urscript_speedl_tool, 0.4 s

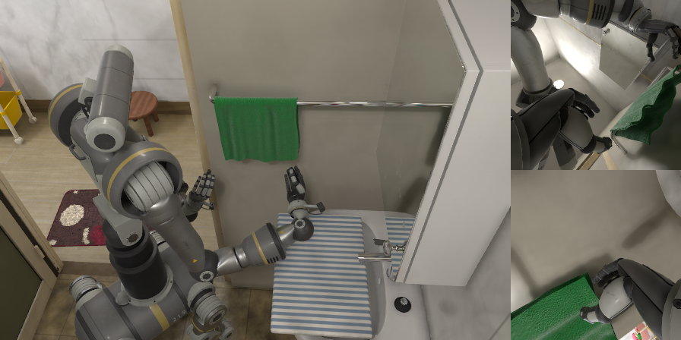R 67 1040 991, -29 -65 70, 25 66 71, 44, tips 13 12 104, 18 68 105, 3 68 105, -10 68 102, -23 69 92. L -207 1069 1011, 36 -75 55, -28 48 83, 44, tips 13 -11 104, 18 -68 105, 3 -68 105, -10 -68 102, -23 -70 92. Camera 2064, -4 72 69, 100 5 0

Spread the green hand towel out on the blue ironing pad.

speedl(in_tool([0.002, 0.039, -0.002, 0.07, 0.13, 0.11]), a=5) # right
rq_move(116) # right
set_thumb([0.000, 0.000, 0.000]) # right
set_index([0.000, 0.000, 0.000]) # right
set_middle([0.000, 0.000, 0.000]) # right
set_ring([0.000, 0.000, 0.000]) # right
set_little([0.000, 0.000, 0.000]) # right
speedl(in_tool([0.117, -0.044, 0.051, -0.41, 0.20, -0.11]), a=5) # left
rq_move(116) # left
set_thumb([0.000, 0.000, 0.000]) # left
set_index([0.000, 0.000, 0.000]) # left
set_middle([0.000, 0.000, 0.000]) # left
set_ring([0.000, 0.000, 0.000]) # left
set_little([0.000, 0.000, 0.000]) # left
